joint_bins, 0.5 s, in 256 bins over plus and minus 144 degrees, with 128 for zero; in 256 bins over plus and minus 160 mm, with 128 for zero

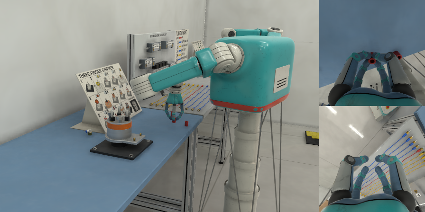R joints 51 94 -39 134 102 -91 41, 315 -360 227, 0 0 -100, 97 23 0, 26, tips 0 -20 123, 20 0 123, 0 20 123, -20 0 123. L joints 51 48 -65 129 -115 95 30, 312 173 54, 0 0 -100, 55 -83 0, 11, tips 0 11 122, 10 0 122, 0 -14 123, -15 0 123. Torso joints 457. Base. Camera -556 1462 536, 57 -77 -26, -80 -60 3

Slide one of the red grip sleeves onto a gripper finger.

128 128 128 128 128 128 128 54 128 128 128 128 128 128 128 128 128 128 128 128 129 139 135 132 137 128 122 1 128 128 128 128 127 129 127 128 128 128 127 128 128 128 128 128
